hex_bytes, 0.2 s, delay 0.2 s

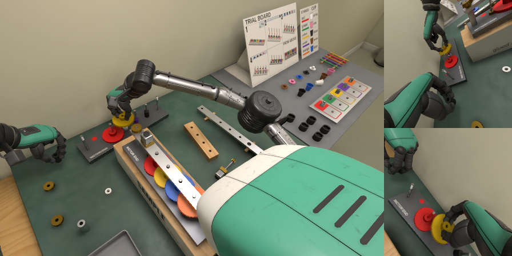R -190 533 507, 3 100 1, -87 2 50, 16, tips 15 33 124, 24 65 125, 7 64 125, -10 43 56, -22 42 51. L -351 551 348, 0 100 0, -48 0 -88, 9, tips 14 -33 124, 24 -55 126, 6 -57 125, -10 -43 56, -22 -41 51. Base. Camera 621, 6 75 66, 100 -8 0

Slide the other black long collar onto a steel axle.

80380386880280081BFB2800800800800800800800800800800800800800800800800800800800800800FFF800800800800800800800800800800800800800800800800800800
